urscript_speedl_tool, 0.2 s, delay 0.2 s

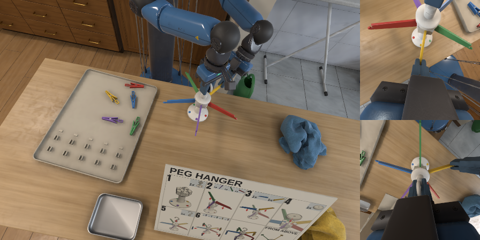R 142 564 407, -1 100 0, 82 1 57, 11. L 230 630 486, -40 84 -37, -67 1 74, 4. Camera 1556, 8 89 45, 100 -9 0

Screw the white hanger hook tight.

speedl(in_tool([0.000, 0.000, 0.000, 0.00, -0.02, 2.00]), a=5) # right
rq_move(232) # right
speedl(in_tool([0.000, 0.000, 0.000, 0.00, 0.00, 0.00]), a=5) # left
rq_move(255) # left
